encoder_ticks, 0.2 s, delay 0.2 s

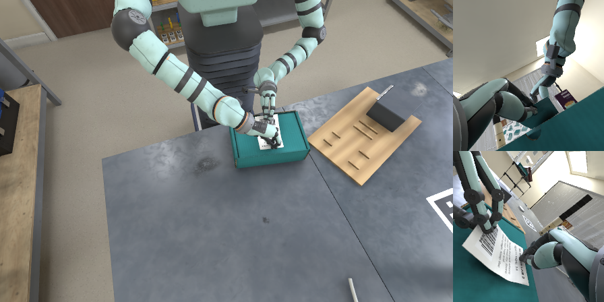R joints 93 32 -108 73 36 3 61, 598 40 844, 18 29 -94, 47 81 34, 0, tips 11 43 102, 17 38 104, 3 44 106. L joints 25 28 -56 100 -70 -62 137, 507 49 862, 89 -31 -34, -37 -6 -92, 0, tips 12 -34 104, 16 -41 105, 3 -43 104. Torso joints 227. Base. Camera 928 -170 1483, -47 9 -88, 22 97 -2
3106,2412,820,2877,2459,2086,2741,0,11,43,102,17,38,104,3,44,106,2334,2369,1406,3188,1253,1348,3605,0,12,-34,104,16,-41,105,3,-43,104,227,0,0,2048

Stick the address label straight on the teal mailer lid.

3101,2407,818,2867,2458,2092,2739,0,15,55,96,16,30,99,4,36,102,2335,2369,1406,3187,1254,1349,3605,0,14,-53,95,16,-29,100,4,-39,102,227,0,0,2048
